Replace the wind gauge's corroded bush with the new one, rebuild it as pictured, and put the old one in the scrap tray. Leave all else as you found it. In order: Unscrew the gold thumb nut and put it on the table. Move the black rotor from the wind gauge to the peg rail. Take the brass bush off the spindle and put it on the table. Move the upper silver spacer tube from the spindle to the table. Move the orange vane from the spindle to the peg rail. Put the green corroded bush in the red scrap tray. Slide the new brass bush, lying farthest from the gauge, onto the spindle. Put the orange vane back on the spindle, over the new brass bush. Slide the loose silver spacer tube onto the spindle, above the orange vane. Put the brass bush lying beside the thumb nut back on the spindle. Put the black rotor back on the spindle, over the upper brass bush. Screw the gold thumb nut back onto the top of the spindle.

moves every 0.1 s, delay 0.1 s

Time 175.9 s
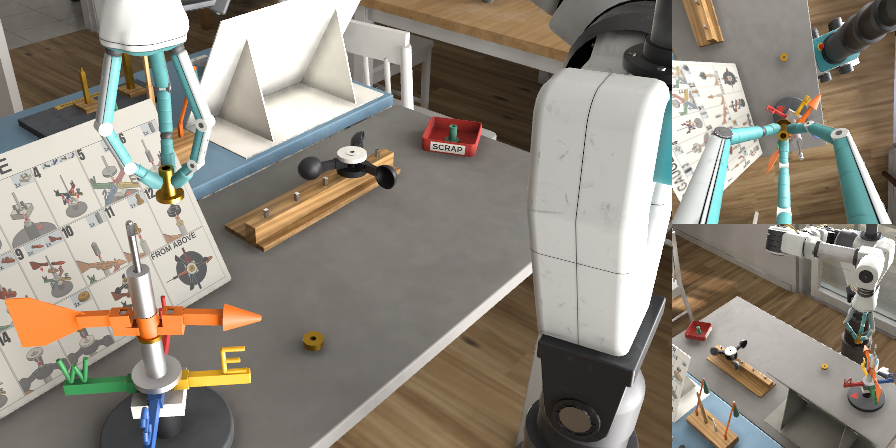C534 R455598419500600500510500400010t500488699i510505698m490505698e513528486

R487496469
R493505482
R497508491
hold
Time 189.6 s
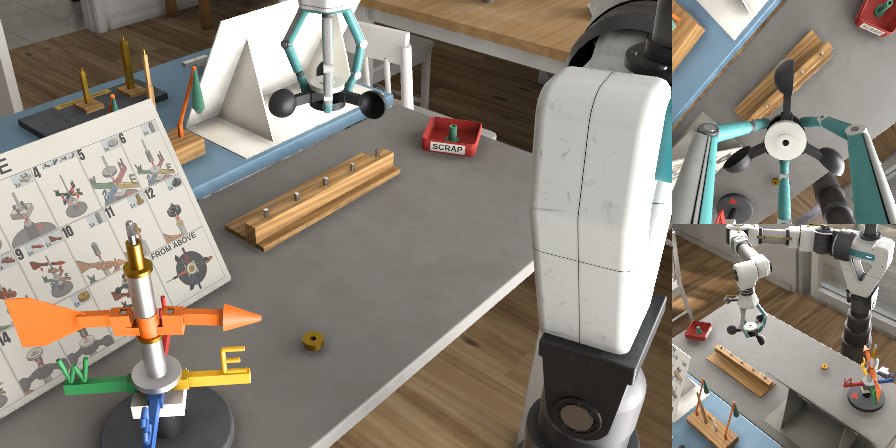C534 R494621521500600501591500458050t500470699i528517699m474516699e584558536

R474463432500485500500i484491496m514494497e459478492
R473466431500485500500t500511498i482490495m515493496e455477489
R473467430500485500500m516493496e452477486
R472469429499485500500t500510498i484490496e451477483
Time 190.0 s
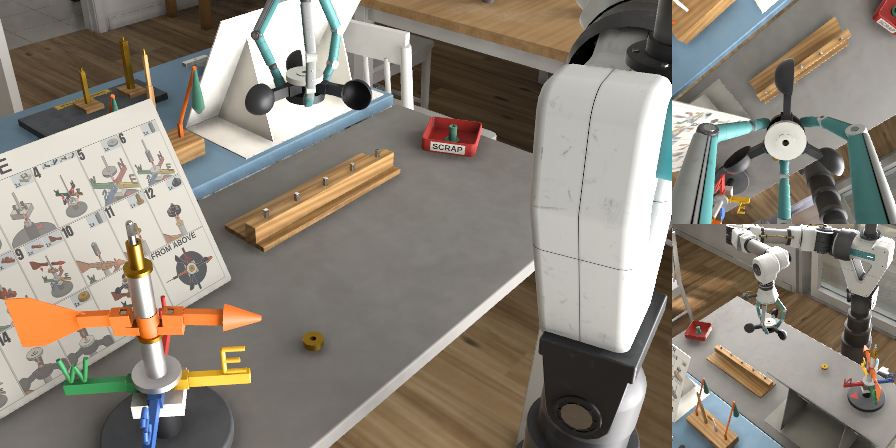C534 R487611504500600500596500470050t500470699i528517699m474516699e570551533

R472470429499485500500m515493496e451476480
R472472428499485500500t500509498i485491496m514494496
R473475428500485500500m513494497
R472477427500485500500t500508499e448481470
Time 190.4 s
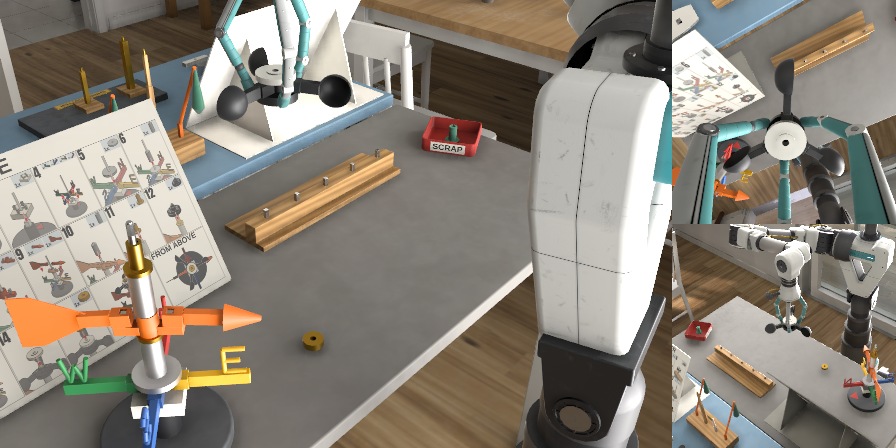C534 R477601480500600500599500488049t500470699i529517699m474516699e554543527

R472478427500485500500t500509499m514494497e448482466
R472479426499485500500e448483462
R472481425499485500500e449485459
R471483426500486501500t500506499i488493497m510496498e450486455
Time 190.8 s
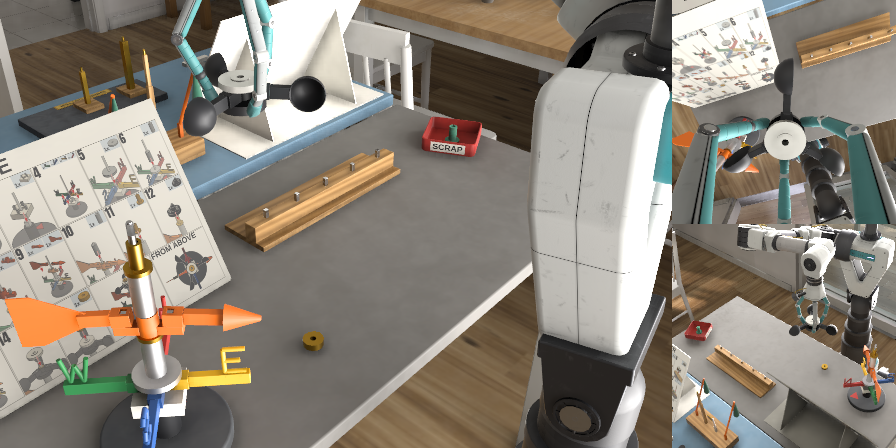C534 R469595458500600500600500504050t500469699i529517699m474516699e537537516

R471486425500486501500t500504499i491495498m507497499e451489452
R471489425500487501500t500503499i493496498m505498499e453491449
R471492425499487500500t500502499m504499499e455495447
R471497425499488500500t500504499i492495498m506498498e457497444
